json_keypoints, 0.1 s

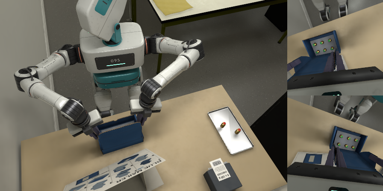R 513 -132 162, -1 17 -99, -26 95 17, 9. L 485 71 161, 3 -17 -99, -1 99 -17, 9. Base. Camera 913 -9 1057, -54 12 -84, 19 98 2
{"right": {"points": [515.0, -152.1, 280.6, 517.0, -145.4, 159.9, 509.4, -117.8, 164.8]}, "left": {"points": [481.3, 90.7, 279.7, 485.3, 85.1, 159.0, 485.6, 56.4, 163.8]}, "base": [0.0, 0.0, 0.000]}

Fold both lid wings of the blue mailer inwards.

{"right": {"points": [514.4, -138.3, 280.6, 511.1, -132.0, 159.9, 513.2, -103.4, 164.8]}, "left": {"points": [484.8, 77.2, 279.6, 483.6, 70.4, 159.0, 493.5, 43.6, 163.8]}}
